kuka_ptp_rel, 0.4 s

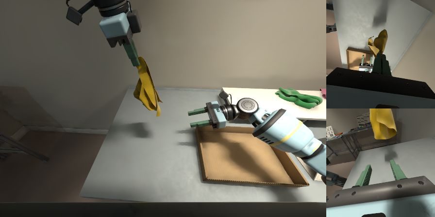R joints 64 49 -51 98 128 -56 -72, 483 -126 181, 1 95 -30, 100 -1 0, 53. L joints 155 23 -114 87 -53 76 -35, 512 83 424, 17 -17 -97, 98 1 17, 2. Torso joints 456. Base. Head 0 46. Camera 164 0 573, 70 0 -72, 0 -100 0

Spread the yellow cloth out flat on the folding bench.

R: PTP_REL {A1 0.29, A2 0.08, A3 -0.21, A4 0.16, A5 -0.37, A6 -0.02, A7 0.32}
R: GRIP(50.3)
L: GRIP(0.0)
